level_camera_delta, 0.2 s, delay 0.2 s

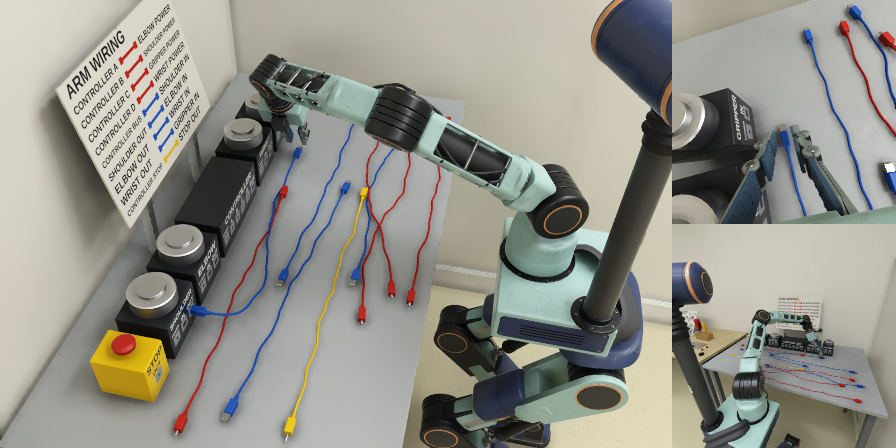R -98 988 1360, 13 87 48, 97 -1 -25, 25. Base. Camera 1055, 0 68 73, 100 0 0

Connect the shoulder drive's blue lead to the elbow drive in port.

R497534499500501500500
